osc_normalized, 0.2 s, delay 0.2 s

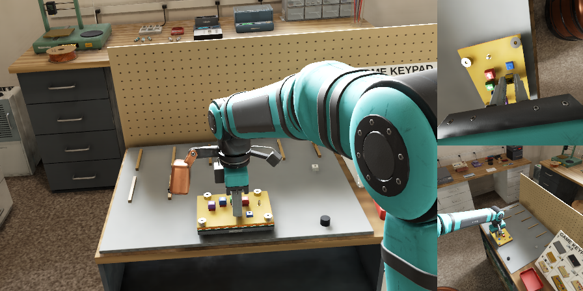R 715 -59 794, 0 0 -100, -92 38 0, 17. Base. Camera -30 287 1412, 81 -34 -49, -42 -91 -6

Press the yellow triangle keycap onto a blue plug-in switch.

[0.000, 0.000, 0.012, 0.000, 0.000, 0.000, 0.44, 0.000, 0.000, 0.000]
